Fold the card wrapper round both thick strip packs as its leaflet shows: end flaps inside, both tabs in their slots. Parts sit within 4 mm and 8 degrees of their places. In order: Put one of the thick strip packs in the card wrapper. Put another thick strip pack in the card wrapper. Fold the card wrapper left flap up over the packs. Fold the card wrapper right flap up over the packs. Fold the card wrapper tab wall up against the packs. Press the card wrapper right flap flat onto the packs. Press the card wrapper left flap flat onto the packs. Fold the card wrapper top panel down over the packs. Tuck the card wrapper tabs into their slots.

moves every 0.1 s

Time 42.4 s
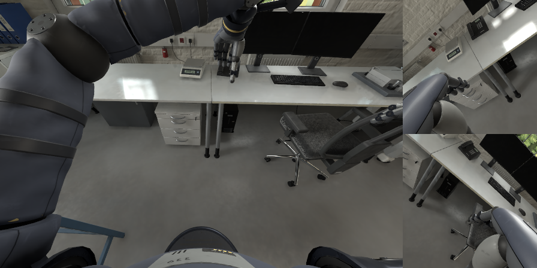C549 R625565306500600500500500600096t515488623i521606624m504606625r487607622l472604602e634581237 L524549363500600500500500400096t515512623i521394624m504394625r487393622l472396602e449520312 E500549

B501500501
B505500504
B510500509
B515500511
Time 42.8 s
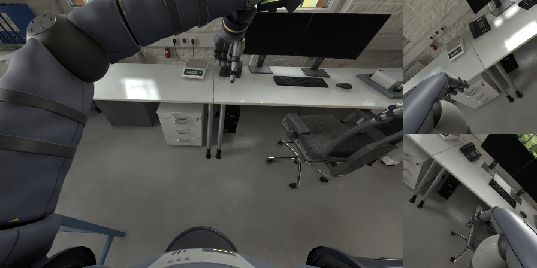C548 R625565306500600500500500600096t515488623i521606624m504606625r487607622l472604602e634581239 L524548363499600500500500400096t515512623i521394624m504394625r487393622l472396602e448520313 E500549

B520500514
B526500517
B531500521
R499500502 B535500525
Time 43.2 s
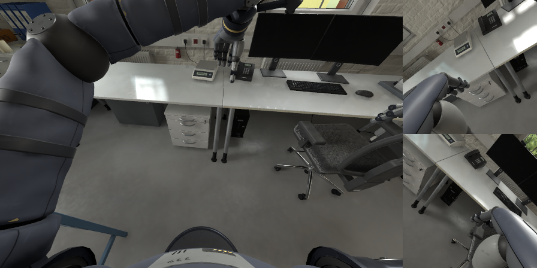C548 R625565306500600500500500600096t515488623i521606624m504606625r487607622l472604602e634581237 L524549363499600500500500400096t515512623i521394624m504394625r487393622l472396602e449520312 E500549

B539500531
L498500501 B543501536
B547501541
B551501543
